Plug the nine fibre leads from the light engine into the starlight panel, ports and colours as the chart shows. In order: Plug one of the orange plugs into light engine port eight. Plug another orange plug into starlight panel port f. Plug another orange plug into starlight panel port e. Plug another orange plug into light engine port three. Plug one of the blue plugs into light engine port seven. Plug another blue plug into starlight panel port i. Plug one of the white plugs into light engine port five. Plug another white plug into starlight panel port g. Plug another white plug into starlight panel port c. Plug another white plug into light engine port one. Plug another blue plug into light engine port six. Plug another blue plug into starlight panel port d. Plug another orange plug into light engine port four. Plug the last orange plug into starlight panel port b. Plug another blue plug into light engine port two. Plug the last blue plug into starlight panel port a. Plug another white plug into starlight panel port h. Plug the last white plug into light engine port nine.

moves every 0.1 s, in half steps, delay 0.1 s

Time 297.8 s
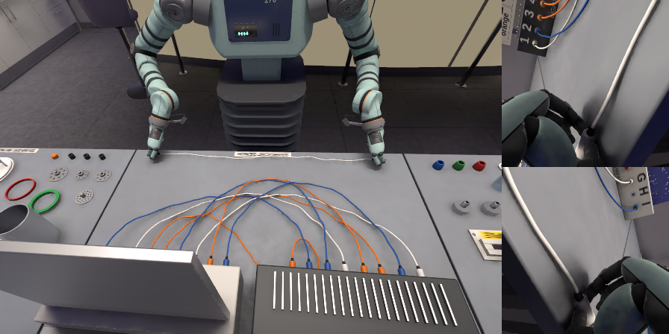C548 R402654409458591504490500401003t515527590i516549591m506537556e389598495 L596654390542591496511500599003t515473590i516451591m505463557e604610485

R504466496500494500500m500500498 L498468496502506500500
R503466494500492500500t500505498i500495498 L496466496500506500500i500505498m500500498
R503466494502492502500 L495466494500508500500
R503468492502490502500 L493468493502510498500
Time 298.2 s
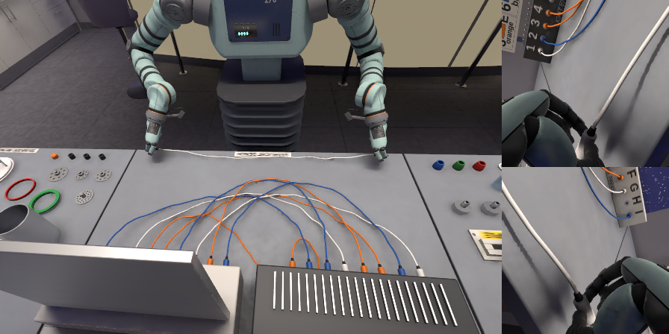C548 R402647408457590502496500400003t514527590i515549591m506537554e386595495 L596648389542591494515499599003t514473590i515451592m505463555e607608483

R503468490502488500500 L491468493502512498500m500499498
R503466488502488500500 L489466491502514500500
R503464486502486502500 L487464487502514498500
R502464484502482502500e472464479 L480462486502516498500
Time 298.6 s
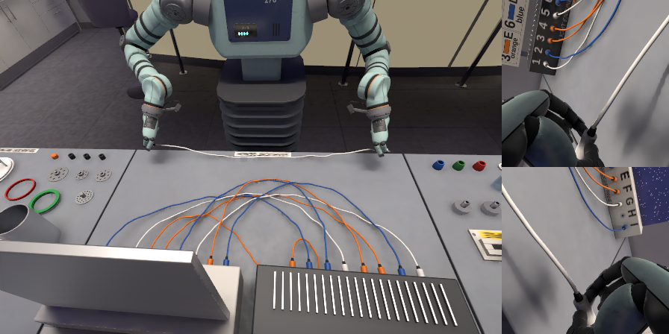C548 R403640406457590499505502400003t514527590i515549591m506537553e382590492 L593640387543590491525498597003t514473590i515451592m505463553e611606479

R502464482502480502500 L474460484502520500500
R504462478502480500500 L470460483502522500500
R504460476502478500500 L464460480504522498500t501495498i501505497
R503460472502476502500 L457460476504524498500
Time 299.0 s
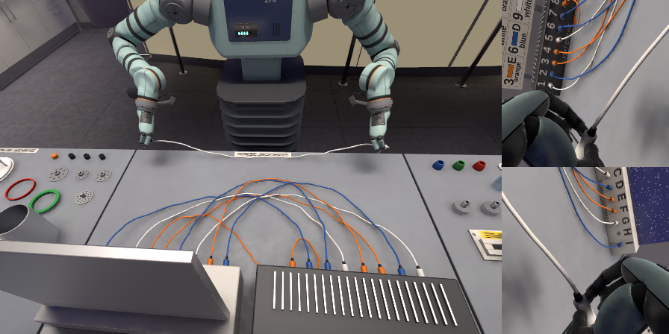C548 R404632401456590494520503402003t514527590i515549591m506537553e375580486 L587632384542590486540496592003t514473590i515451592m505462553e616604471

R505462469504476502500 L455460474502524498500
R505462467504474502500 L451460475502526498500
R505462465502472502500m500501499 L449460475504528498500
R504460463502472500500t501504499 L447462473504528498500t501494497i501506497
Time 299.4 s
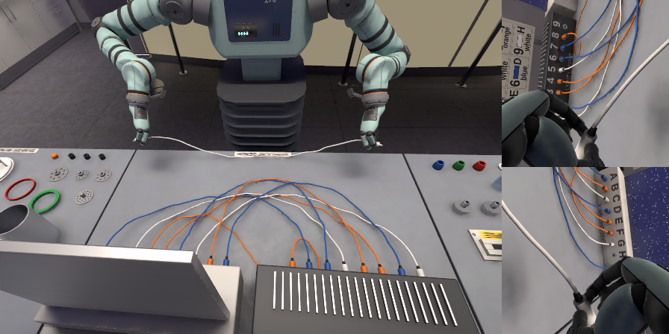C548 R405624394456589488539507408003t514527590i515549591m506537553e370570478 L577623378541589480557493582003t515473590i515451591m505462553e619603456

R504462463504470500500 L447464469504528498500t501493497
R504464461504470502500t501506498i501494497 L444466467504528500500t501492497i502508496
R504466459502472502500t501507498i501493497 L444468467504528500500t501491496i502509495
R502470460502474502500t501506498i501495497 L445472469502528498500t501490496
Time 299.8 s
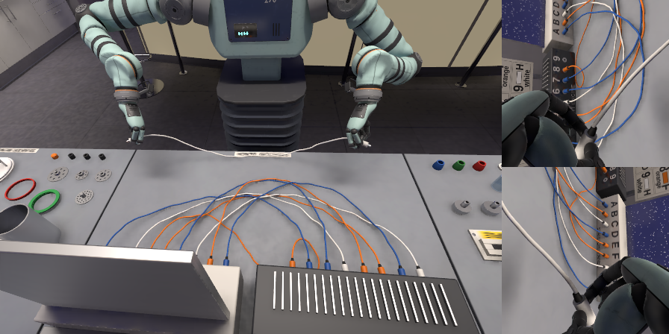C548 R406616385459589481558510419004t515527590i515549591m506538552e368560469 L564616371538589474573489568003t515472590i516451591m505462553e617600437

R502474460502474502500t501504499i501496498 L447472469502528498500t501490495i501510494
R502476462502474500500t500505498i501494497 L449474469502526500500
R500478462502476500500t500507497 L451476469502524500500e470494441
R500482460502478502500t501508497i502492496 L452480467502522500500
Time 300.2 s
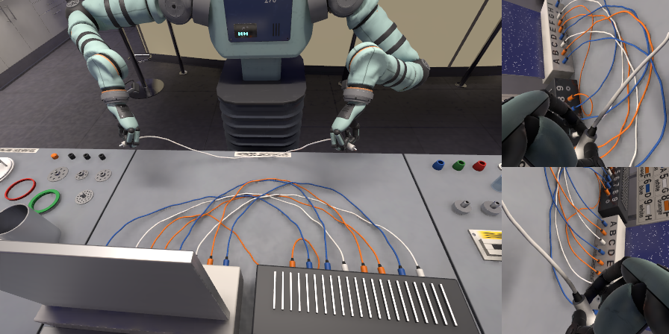C548 R406611376462589475573512433004t515527590i515549591m506538552e368557462 L552611363534588468585486551002t515472590i515451591m505462553e612598422

R502484460502478502500t501509496i502491495 L454484466502522500500t501492496i502508495
R502484460502480502500t502510496 L457484468502520500500t501493497i502507496
R502484458500480500500t501510495i501490494 L459484468502520500500t501492496i502508495
R502484458500480500500 L460484466502520500500t501491496i501509495
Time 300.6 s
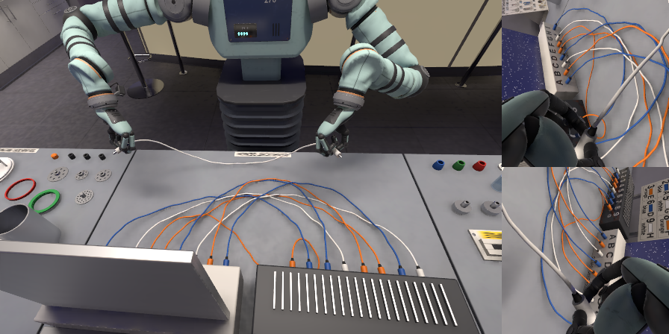C548 R406608366466589471583514446003t515528590i516549591m506538552e369561453 L542608355530589465592484537003t515472590i516451591m505462553e605596410

R502486458502482502500 L462486466502518498500t501490496i501510494e462494460
R502486458502484502500 L462488464500518498500
R500484458500484502500 L460488464500518500500
R500486458500484502500 L460488464500516500500
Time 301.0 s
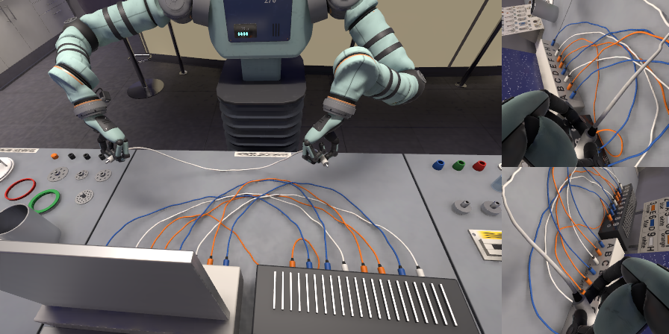C548 R406606356470590468590515458003t515528590i515549591m506538552e372565444 L533605346526589462596482523002t515472590i517451591m505462553e596593401

R502488458500484502500 L464488463500516500500
R504490459500484502500 L466488463500516500500
R504490461502486502500 L468490465500514500500
R504490463502488502500 L471490467500512498500
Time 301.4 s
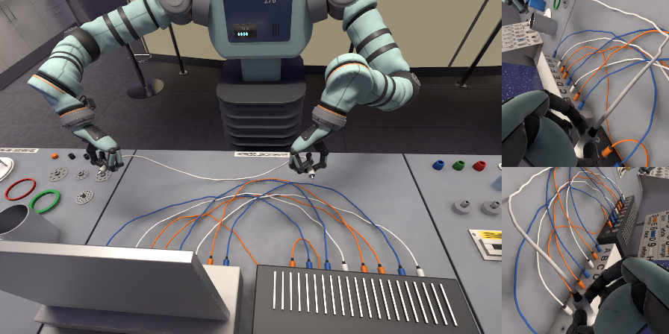C548 R407604346473590465594517470003t515528590i515549591m506538552e376567433 L524604337521589460598481510002t514472590i517451591m505462553e588590394

R502492464500488500500 L469490469500512498500e455488476
R502492464500488500500 L471492469500512500500
R503492466500490502500 L473494471500510500500
R501494468500490502500 L475496472500510500500
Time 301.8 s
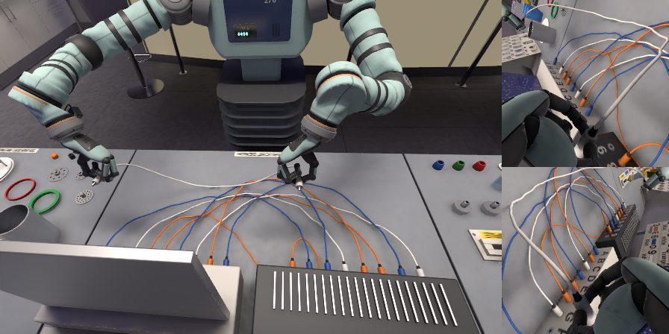C548 R407603337476590464596517480003t515528590i515549591m506538552e381568424 L517603329519589459598480501002t514472590i517451591m505462553e579587389

R501494470500490502500 L475494474500510500500
R501492472498492502500 L477494474500508500500
R501492472498494502500 L479496476500508500500
R502494478500496500500 L484498483t503490496
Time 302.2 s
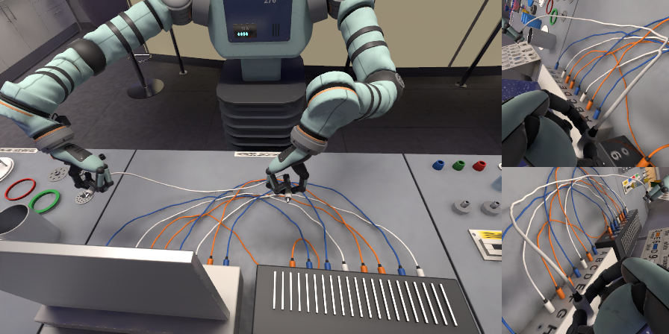C548 R407603329478590462597518487003t515528590i515549591m506538552e386568417 L511603322516590459598479494002t514472590i517452591m505462553e572583385

R503496492500498500500t501508497i502491495 L493498495498502500500
R504496502t501507497i502492495 Lt503492496i500509495
Rt501504499i501495497 Lt502495498i499506497
Lt501496499i499504498
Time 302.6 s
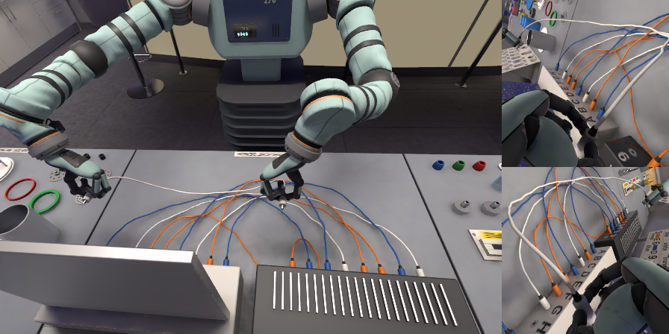C548 R407603327479590462598518488003t515528590i517549591m506538552e388567415 L509603320516590458597479492003t516472590i516451591m505462553e570582385

hold
hold
R502496504 L504496504
hold
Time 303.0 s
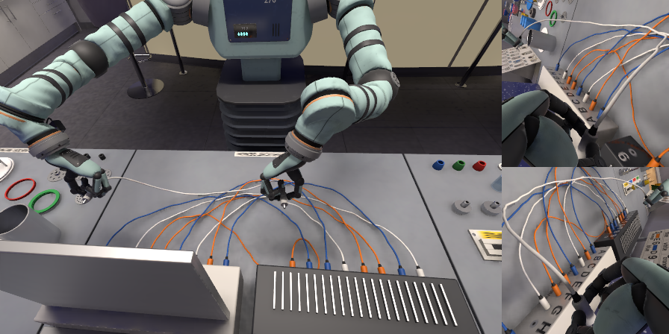C548 R407603327479590462598518488004t515527591i516549591m506538552e388567415 L509603321516590458598479492004t516473591i515451591m505462553e571582385

R502494504
L502496504
hold
R502498502
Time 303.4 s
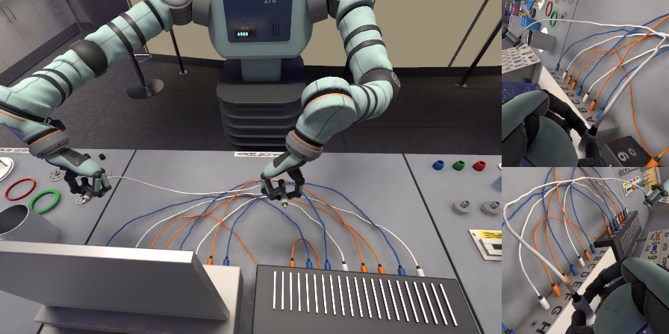C548 R407602327479590462598518488004t515527591i516549591m506538552e387567416 L510602321516590458598479492004t516473591i515451591m505462553e571582385

R502506502e505512493 L502504502e502504496
R502518502e503526494 L502518502e507512493
R502530502e501540494 L504530502e511524491
R502540502e501548494 L504540502e511532489
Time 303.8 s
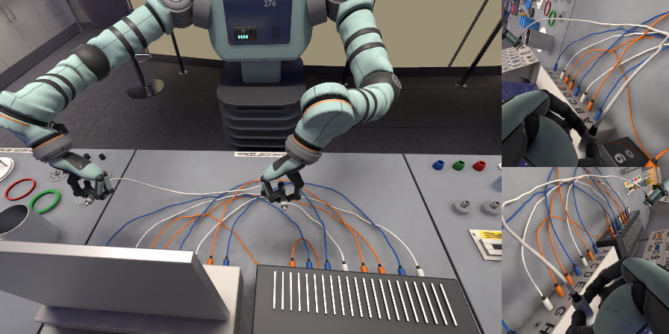C548 R407607327479590462598518488004t515527591i516549591m506538552e388573415 L510607321516590458598479492004t516473591i515451591m505462553e573585384

R502550502e501554494 L502550502502500500500e511536491
R502542502500500500500e499548494 L502544502e509534489
R502534502e497542492 L502536502e509536489
R502534502e497544492 L502534502e509536489
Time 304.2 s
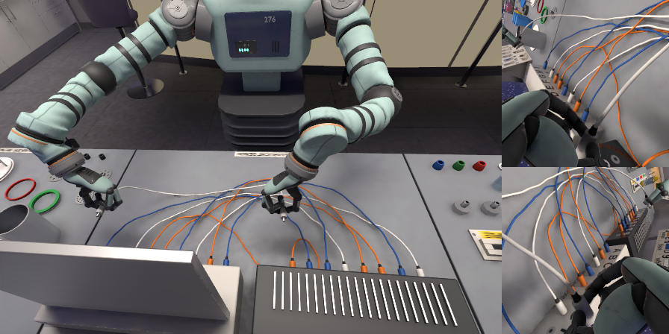C548 R407618327479590463598518488004t515527591i516549591m506538552e387584415 L510618321516590459597479492004t516473591i515451591m505462553e575594382

R502536502500500500500e497544492 L502536504e507536489
R502532502e495540492 L502532502e507536489
R502532504e493540495 L502534502e507536487
R502538504e495544494 L500538502e509536487
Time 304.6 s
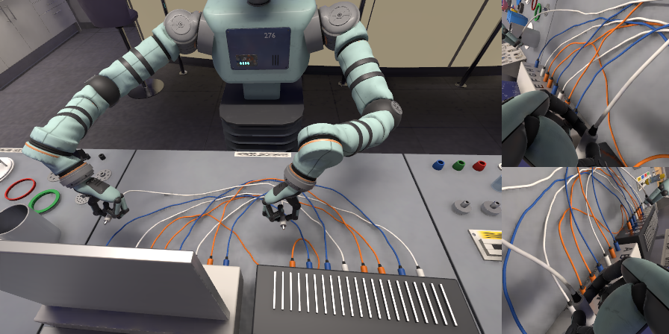C548 R407627327479590463598518488004t515527591i516549591m506538552e385593415 L510627321516590459597479492004t516473591i515451591m505462553e578602380

R500536502e495544492 L502536502e509534487
R500534502e495542492 L502534504e509534487
R502532502e493540493 L502532504e511532485
R502532504e491540493 L502532502t499495498e510532483
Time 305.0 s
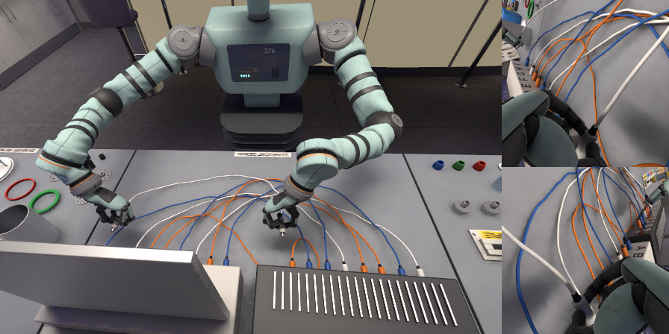C548 R407636327479590463598518488004t515527591i516549591m506538552e383603414 L510635321516590459597479492004t516473591i515451591m505462553e581610377

R502526504e491538493 L502528502e512528483
R502516502i500496498e491532493 L502516504e512520481
hold
R502494504 Le503496494
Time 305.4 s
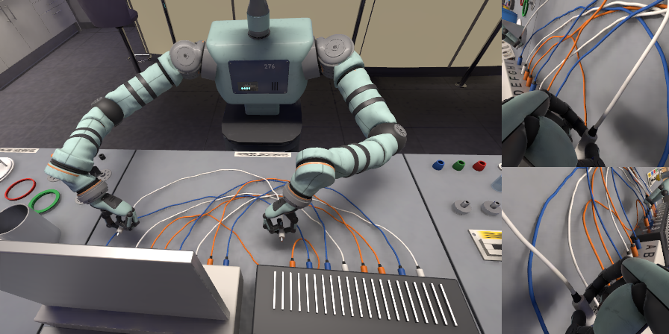C548 R407641327479590463598518488004t515527591i515549591m506538552e380609414 L510640321516590459597479492004t515473591i515451591m505462553e583614374

hold
hold
hold
R501506492 L497506492
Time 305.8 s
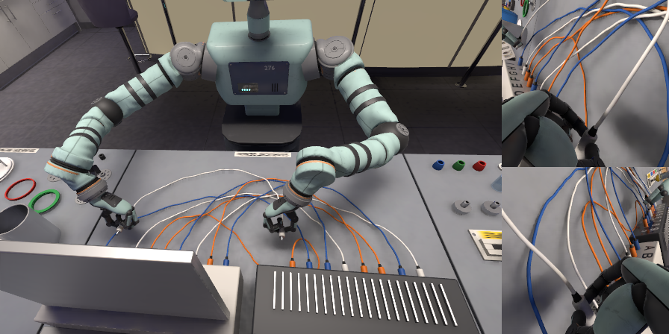C548 R407640327479590463598518488004t515527591i515549591m506538552e380609414 L510640321516590459597479492003t515473591i515451591m505462553e584613373

R500512484504500500500 L492512485502500500500
R500514480506500501500 L490516479504500500500
R502516478504500502500 L490518477506498499500t500495497i501505497
R501514474504500500500 L489516475506498499500t500493497i501506497
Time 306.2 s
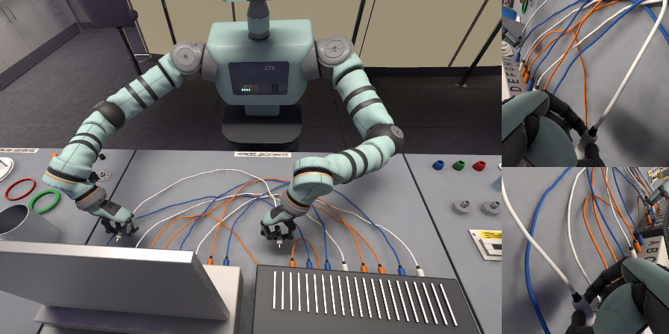C548 R407643323479592466598519489004t515527591i515549591m506538552e384610409 L508643316516591462597479492003t515473591i515451591m505462553e579614372

R501510472504500500500 L491512475t501492496i502507496
R501510474504502502500t500506497i501495498 L493510475502500500500t501491496i502508496
R502508476t500507496i501494497 L493508475t501490496i502509495
R502504476t500508496i501493496 L495504474502500500500t501490495i501510494
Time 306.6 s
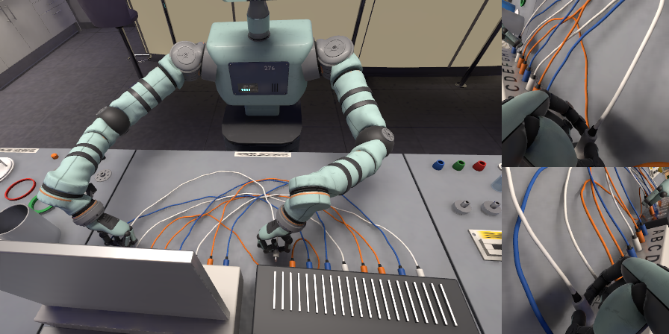C548 R407646316479593469598519489003t515527590i515549591m506538552e390610402 L506646310517592465597479492003t515472590i517451591m505462553e572613370

R502500480500500500500t501509496i502492496 L496500480
Rt501507497 L499500490
R502496500i501494497 Lt502492497i502509496
Rt501504498i500496498 Lt501496498i501506497
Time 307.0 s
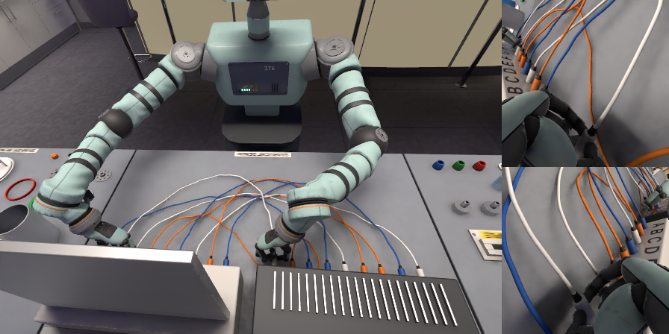C548 R407647313479593469598519489003t514528590i516549591m506538552e393609399 L505647307517592466597479491002t515472590i515451591m505462553e569612369

L502496504t501497499i501505498
hold
Lt500495498i501505497
L502496500t500493498i501506497
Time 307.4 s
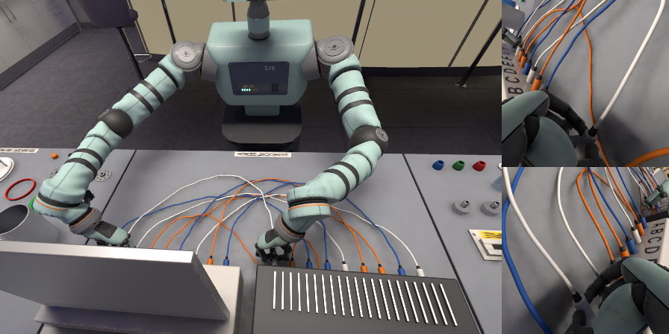C548 R407647313479593469598519489004t515527590i516549591m506538552e393609399 L505647307517592465597479492003t515473590i516451591m505462553e569612370

L502496498504500502500
L502494498506500501500t501493497i501507496
L502494496504500500500t501493497
L502496498
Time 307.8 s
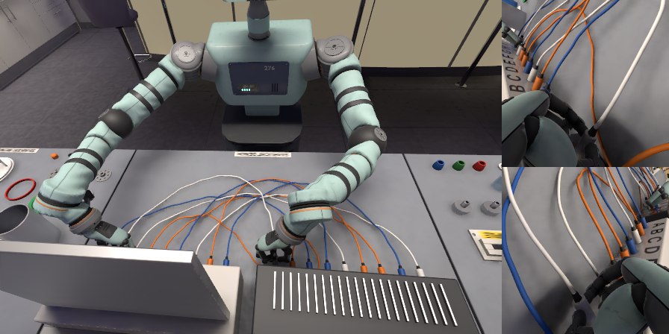C548 R407647313479593469598519489004t515527590i516549591m506538552e393609399 L505646306517593468597479491003t515472590i515451591m505462553e567611369

L502496498
L502496498
L502496498
L502496498
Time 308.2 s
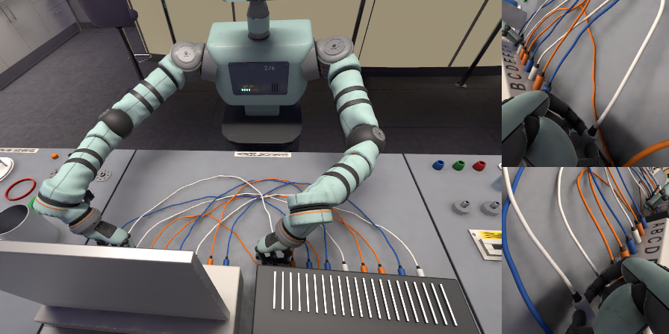C548 R407647313479593469598519489004t515527590i516549591m506538552e393609399 L505646305517593468597479491002t515472590i515452591m505462553e566610369

L502496496t501492497i502508496
L504496496t501490496i502510495
Lt500489495i502511494
L504498498t501488494i502512492
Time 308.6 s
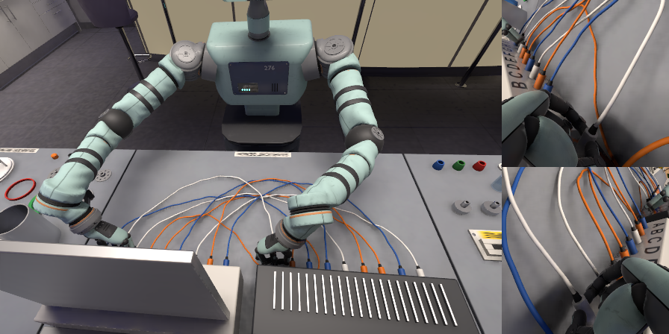C548 R407647313479593469598519489004t515527590i516549591m506538552e393609399 L505646304517593468597479491002t516471590i516452591m505462553e566610369

Lt500487493i502514491
Lt501486493
L502496502
hold
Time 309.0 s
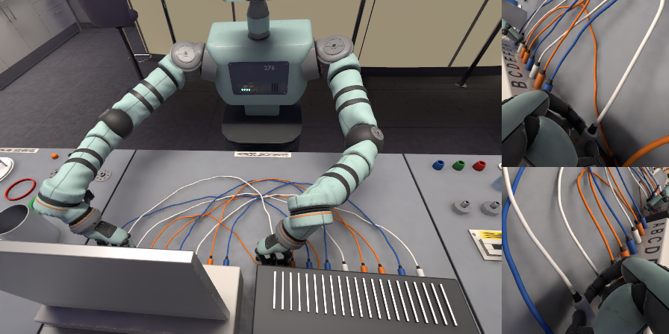C548 R407647313479593469598519489004t515527590i516549591m506538552e393609399 L505646304517593468597479491001t516471590i516452591m505462553e566610369

L502498502
hold
hold
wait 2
L502498502
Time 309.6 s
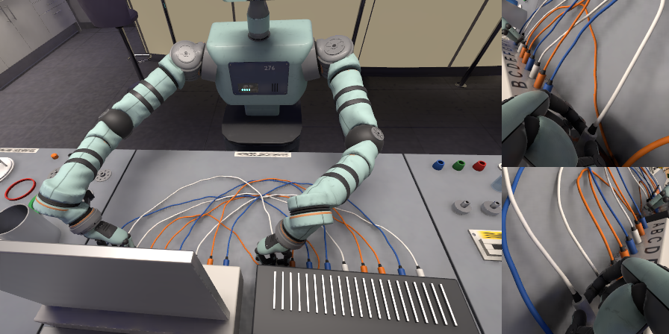C548 R407647313479593469598519489004t515527590i516549591m506538552e393609399 L505646304517593468597479491001t516471590i516452591m505462553e566610369

L502500502
L502498500
Lt500488495i502513492
L502496498t500487494i502514491
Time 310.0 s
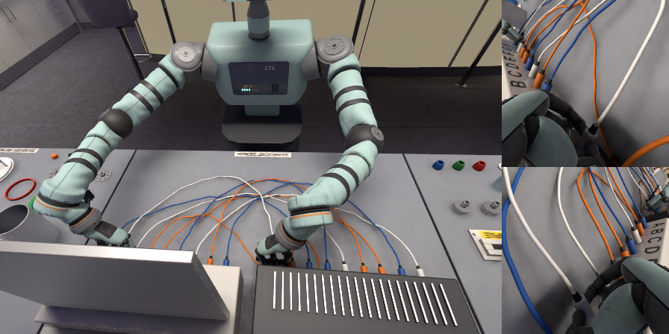C548 R407647313479593469598519489004t515527590i516549591m506538552e393609399 L505647304517593468597479491001t516471590i516452591m505462553e565610369

hold
L502498496
L501498494i502514490
L501498494
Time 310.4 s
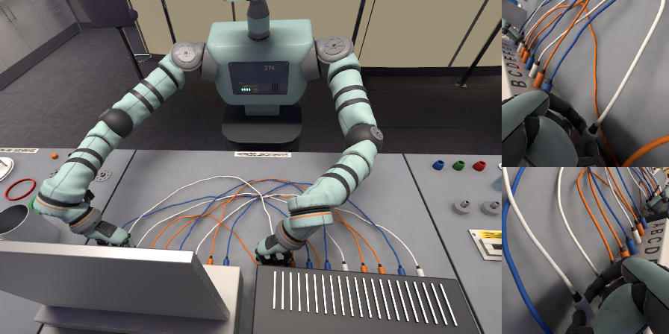C548 R407647313479593469598519489004t515527590i516549591m506538552e393609398 L505647303517593468597479491001t516471590i516452591m505462553e565610368

L503498494
L503498494
L502496496
L502496496
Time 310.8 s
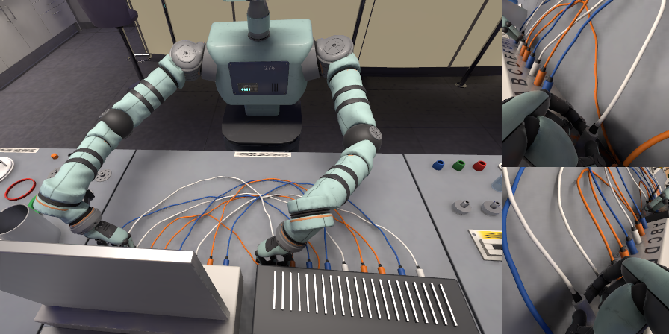C548 R407647313479593469598519489004t515527590i516549591m506538552e393609398 L505647302517593468597479491001t516471590i516452591m505462553e564609368

L501498494
Rt500504499 L501498492
hold
hold
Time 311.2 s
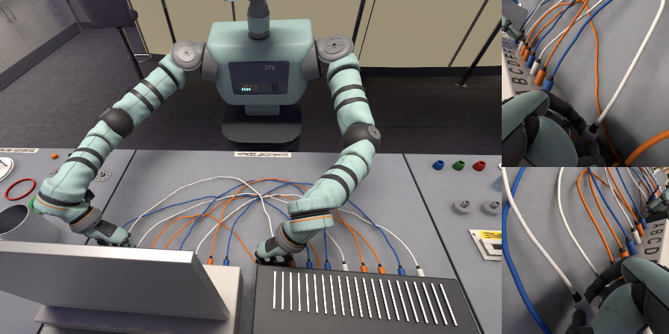C548 R407646313479593469598519489004t515527590i516549591m506538552e393609398 L505646302517593468597479491001t516471590i516452591m505462553e563609368

L504498498
L504498504
L505498508
L505498510
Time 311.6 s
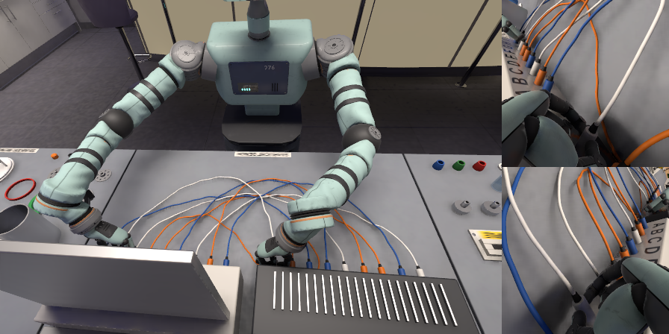C548 R406647313479593469598519489004t514527591i516549591m506538552e393609398 L505647302517593468597479491001t516471590i516452591m505462553e565610368

L503498510
Lt501488495i502513492
L503496508t502487494i503514491
Li503514490
